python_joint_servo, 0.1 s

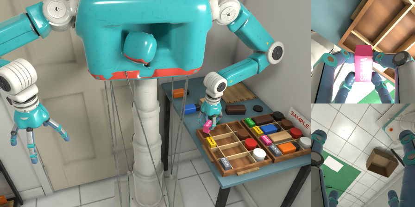R joints 37 70 -35 125 -101 98 146, 354 -332 328, 0 0 -100, 0 100 0, 126, tips 0 -73 123, 72 0 123, 0 72 123, -72 0 123. L joints -10 54 -59 137 17 -84 -19, 104 264 102, -1 0 -100, -6 100 0, 34, tips 0 25 122, 22 0 122, 0 -23 122, -24 0 122. Torso joints 657. Base. Camera 918 -69 864, -79 10 -61, 12 99 0
right.servo_j([0.638, 1.224, -0.619, 2.184, -1.755, 1.710, 2.544])
right.gripper.move(0.126)
right.move_thumb(0.000, -0.073, 0.123)
right.move_index(0.072, 0.000, 0.123)
right.move_middle(0.000, 0.072, 0.123)
right.move_ring(-0.072, 0.000, 0.123)
left.servo_j([-0.171, 0.946, -1.022, 2.393, 0.290, -1.474, -0.339])
left.gripper.move(0.034)
left.move_thumb(0.000, 0.025, 0.122)
left.move_index(0.022, 0.000, 0.122)
left.move_middle(0.000, -0.023, 0.122)
left.move_ring(-0.024, 0.000, 0.122)
torso.move(0.657)
base.move(0.000, 0.000, 0.000)

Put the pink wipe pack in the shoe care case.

left.servo_j([-0.169, 0.878, -0.846, 2.329, 0.392, -1.514, -0.118])
left.gripper.move(0.020)
left.move_thumb(0.000, 0.010, 0.116)
left.move_index(-0.001, -0.001, 0.111)
left.move_middle(0.000, 0.000, 0.111)
left.move_ring(0.000, -0.001, 0.111)
